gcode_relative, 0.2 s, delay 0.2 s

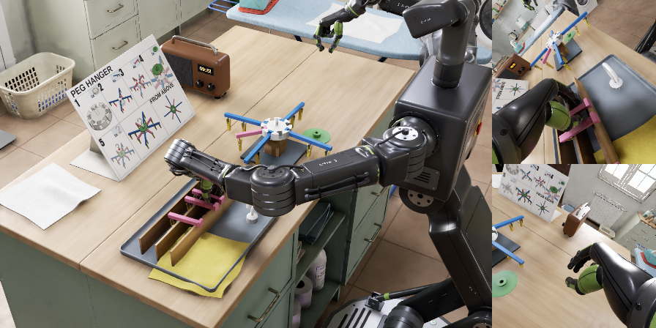R 486 -378 221, 0 26 -97, 99 12 3, 15, tips 15 31 125, 24 62 125, 6 62 125, -10 41 66, -21 39 59. L 504 301 75, 0 -1 -100, -2 100 -1, 19, tips 15 -29 125, 24 -64 125, 6 -64 125, -10 -40 66, -21 -39 59. Base. Camera -228 1393 1162, 40 -69 -60, -87 -50 0

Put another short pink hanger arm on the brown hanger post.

T1 G91 G1 X0.0 Y0.0 Z0.0 A0.0 B0.0 C0.0 S15.6
T2 G91 G1 X0.0 Y0.0 Z0.0 A0.0 B0.0 C0.0 S6.7
T2 M100 (thumb) 0.0 -1.4 0.1
T2 M100 (index) 0.1 2.1 0.1
T2 M100 (middle) 0.0 2.2 0.1
